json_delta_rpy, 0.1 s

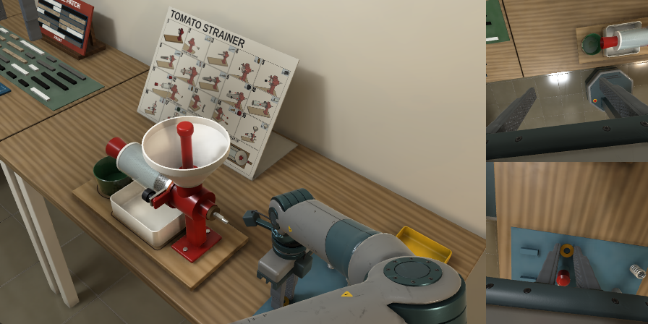R 597 -204 23, 0 0 -100, 100 0 0, 26. L 516 471 442, 0 0 -100, 0 -100 0, 128. Base. Camera 93 -508 888, 58 49 -65, 65 -76 2

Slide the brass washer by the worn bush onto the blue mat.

{"right": {"position": {"x": -0.1, "y": 0.2, "z": -0.6}, "grip": 0.00}}
